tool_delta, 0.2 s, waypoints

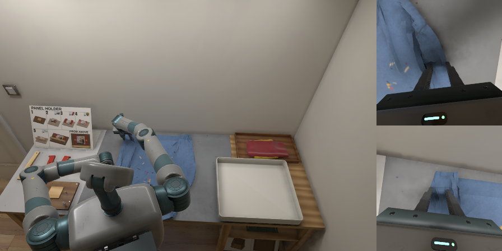R -421 1331 1207, 2 95 31, 100 -1 -5, 44. L -430 1331 815, 1 100 0, -100 1 4, 44. Base. Camera 1349, 1 70 71, 100 -2 0

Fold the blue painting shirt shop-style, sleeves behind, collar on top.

R500500504499501500500 L499501503501500500501 B500500500
